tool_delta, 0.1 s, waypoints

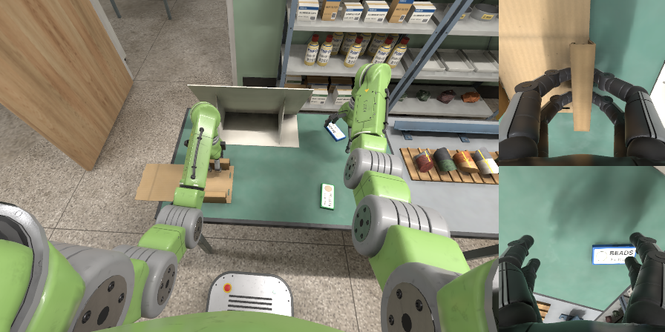R 355 645 540, 0 100 0, -39 0 92, 125, tips 19 -71 147, 18 70 147, -18 71 147, -18 -71 147. L -132 703 444, -1 100 -1, 5 1 100, 17, tips 18 16 146, 18 -17 146, -18 -17 146, -18 17 146. Base. Head 4 58. Camera 1591, 0 85 53, 100 0 0

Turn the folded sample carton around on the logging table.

R500500500500500500499t500501500i500499500m500500500r500500500 L500500500500500500485t500495498i500509497m500508497r500491497 B500500500 E500499
